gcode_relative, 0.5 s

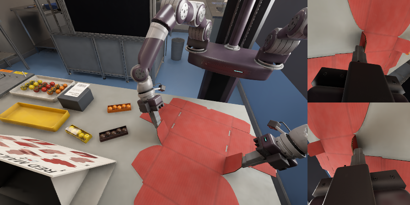R 595 -166 62, 20 49 -85, -1 -87 -50, 0. L 595 162 62, 20 -48 -85, 0 -87 49, 0. Base. Camera 927 -4 527, -64 -36 -68, -49 87 0

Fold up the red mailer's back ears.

T1 G91 G1 X1.2 Y61.0 Z-19.4 A-12.7 B5.0 C1.7 S0.0
T2 G91 G1 X1.3 Y-60.9 Z-18.2 A12.5 B5.0 C-1.8 S0.0
